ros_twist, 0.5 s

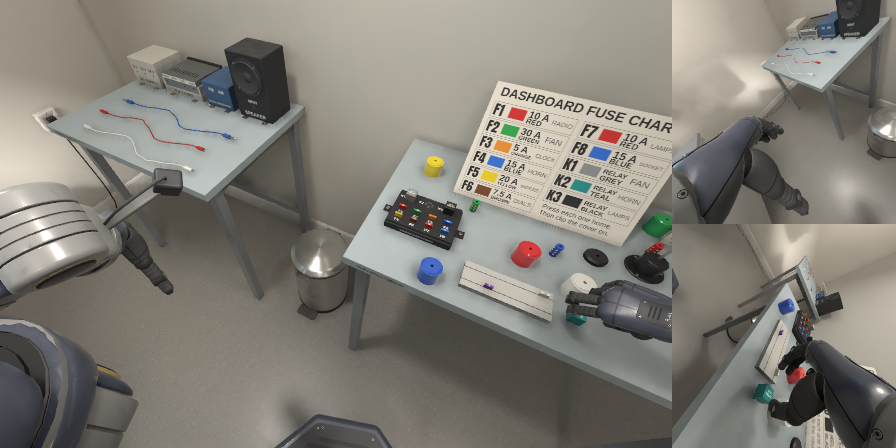R 413 -423 79, 42 -9 -90, 34 94 7, 46, tips 15 16 124, 24 77 125, 6 77 125, -10 40 66, -21 39 59. L 303 336 235, 8 -5 -100, -58 -82 0, 96, tips 15 12 123, 21 -106 124, 4 -106 125, -13 -107 122, -28 -104 102. Base. Camera 106 13 628, 63 11 -77, 17 -99 0

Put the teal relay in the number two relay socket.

right_twist: {linear: {x: 0.041, y: -0.016, z: -0.023}, angular: {x: 0.07, y: 0.21, z: 0.02}}
right_gripper: {position: 0.046}
right_thumb: {thumb_x: 0.000, thumb_y: 0.000, thumb_z: 0.000}
right_index: {index_x: 0.000, index_y: 0.000, index_z: 0.000}
right_middle: {middle_x: 0.000, middle_y: 0.000, middle_z: 0.000}
right_ring: {ring_x: 0.000, ring_y: 0.000, ring_z: 0.000}
right_little: {little_x: 0.000, little_y: 0.000, little_z: 0.000}
left_twist: {linear: {x: 0.001, y: -0.001, z: 0.000}, angular: {x: 0.00, y: 0.00, z: 0.00}}
left_gripper: {position: 0.096}
left_thumb: {thumb_x: 0.000, thumb_y: 0.000, thumb_z: 0.000}
left_index: {index_x: 0.000, index_y: 0.000, index_z: 0.000}
left_middle: {middle_x: 0.000, middle_y: 0.000, middle_z: 0.000}
left_ring: {ring_x: 0.000, ring_y: 0.000, ring_z: 0.000}
left_little: {little_x: 0.000, little_y: 0.000, little_z: 0.000}
cmd_vel: {linear: {x: 0.000, y: 0.000}, angular: {z: 0.000}}
